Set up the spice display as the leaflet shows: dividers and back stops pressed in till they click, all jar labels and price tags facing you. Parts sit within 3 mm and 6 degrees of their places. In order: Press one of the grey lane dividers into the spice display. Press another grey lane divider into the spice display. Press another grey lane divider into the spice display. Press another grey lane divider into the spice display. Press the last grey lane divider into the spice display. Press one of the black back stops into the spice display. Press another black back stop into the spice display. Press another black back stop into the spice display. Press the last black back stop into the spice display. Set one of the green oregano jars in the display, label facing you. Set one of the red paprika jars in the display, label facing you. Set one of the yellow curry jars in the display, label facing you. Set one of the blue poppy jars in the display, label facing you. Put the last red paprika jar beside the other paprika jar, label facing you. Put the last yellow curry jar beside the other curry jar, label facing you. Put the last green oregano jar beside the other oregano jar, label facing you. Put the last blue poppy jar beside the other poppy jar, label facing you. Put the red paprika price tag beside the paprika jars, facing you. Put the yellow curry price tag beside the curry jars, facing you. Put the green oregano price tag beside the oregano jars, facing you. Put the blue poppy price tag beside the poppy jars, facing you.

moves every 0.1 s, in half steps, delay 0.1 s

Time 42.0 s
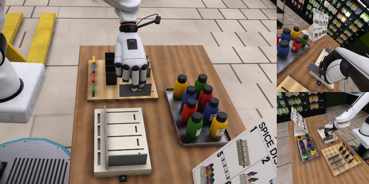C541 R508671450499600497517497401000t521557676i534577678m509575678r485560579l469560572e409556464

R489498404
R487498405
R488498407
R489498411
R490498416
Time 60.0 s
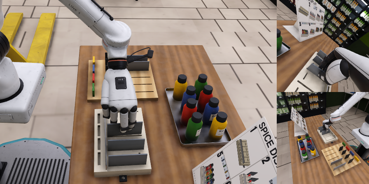C541 R501681414499600495515495401000t521555676i535575678m509574677r485560580l469560572e409556456

R500502500497506500500
hold
hold
R497500500
Rt504525491r500501499
hold
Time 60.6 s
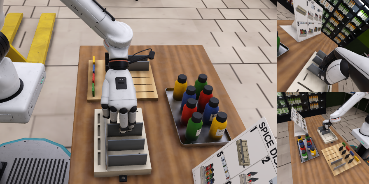C541 R501682414499600494512494401000t522555676i535575678m509574677r485560580l469560572e410557456

hold
R497500500502502499500
hold
R499500498
R500500500
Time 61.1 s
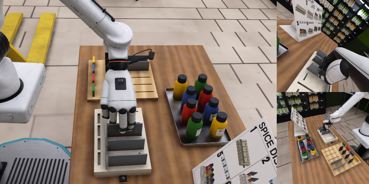C541 R501682414500600495512495401000t522555676i535575678m509575677r486561579l469560572e410557456

R500502500
R497504500
R497504500
R497502500
hold
